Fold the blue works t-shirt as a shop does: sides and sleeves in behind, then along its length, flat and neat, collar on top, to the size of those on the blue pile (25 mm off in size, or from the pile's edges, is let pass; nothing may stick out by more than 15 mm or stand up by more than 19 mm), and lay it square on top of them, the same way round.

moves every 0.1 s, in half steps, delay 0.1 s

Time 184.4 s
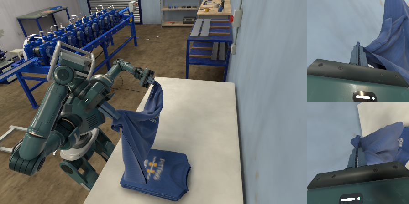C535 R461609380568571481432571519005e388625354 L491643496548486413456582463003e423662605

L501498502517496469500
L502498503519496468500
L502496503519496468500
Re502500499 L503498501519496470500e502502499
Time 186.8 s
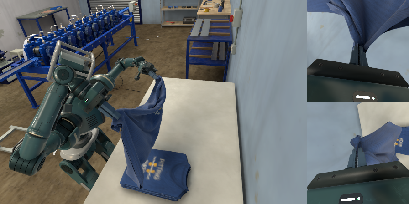C535 R461609380568571481432571519005e388625354 L495640500552518416569550553003e429660603

Re499502498 L504496502535498491500e553508478
L504498502536498492500
L502496503537496494500
L501496502537496497500
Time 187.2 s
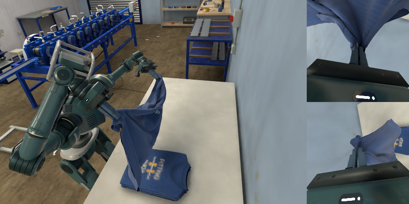C535 R461609380568571481432571519005e388625353 L496639501555534424571528565003e440662599

L504496502538496499500
L504498502534496501500
L501500502522498500500
hold
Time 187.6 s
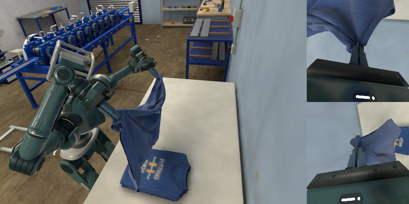C535 R461609380568571481432571519005e388625353 L496638501558553438569509572003e453659590

hold
hold
hold
hold
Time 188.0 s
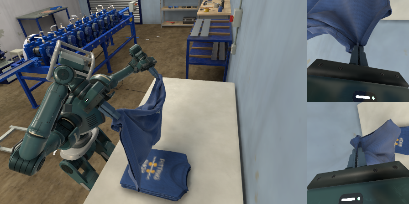C535 R461609380568571481432571519005e388625353 L496638501558554440569506572003e455659589

hold
hold
hold
hold
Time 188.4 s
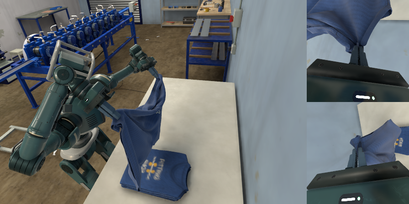C535 R461609380568571481432571519005e388625353 L496638501558554439569506572003e455659589

L500498500
hold
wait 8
L503496508503498501500
L505490518507494500500
